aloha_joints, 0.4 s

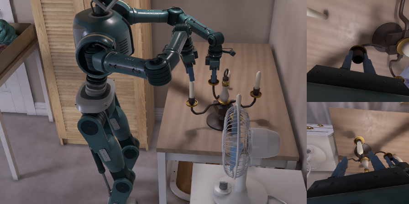R joints 96 38 -85 115 -91 92 -115, 422 -107 1110, 17 3 -99, -21 98 0, 64. L joints 83 21 -91 73 85 -84 -132, 543 97 978, 0 -1 -100, -7 -100 1, 30. Torso joints 479. Base. Camera 398 -1610 1940, -8 84 -54, 100 7 -3
[1.442, 0.369, -1.584, 1.275, 1.476, -1.474, -2.305, 0.27, 1.682, 0.655, -1.491, 2.007, -1.584, 1.598, -2.001, 0.58, 0.479, 0.000, 0.000, 0.000]

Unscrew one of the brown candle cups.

[1.442, 0.371, -1.580, 1.281, 1.469, -1.484, -1.454, 0.24, 1.682, 0.654, -1.491, 2.008, -1.584, 1.597, -2.000, 0.58, 0.479, 0.000, 0.000, 0.000]
